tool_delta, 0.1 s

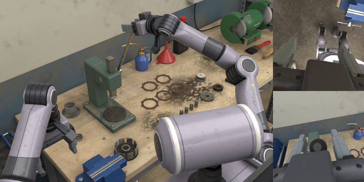R -34 555 1161, -62 32 72, 76 0 65, 56. L -236 673 607, 0 100 0, 76 0 65, 94. Camera 1049, -2 60 80, 100 3 0

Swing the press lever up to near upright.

R503499506500501500511 L501500500500500500500
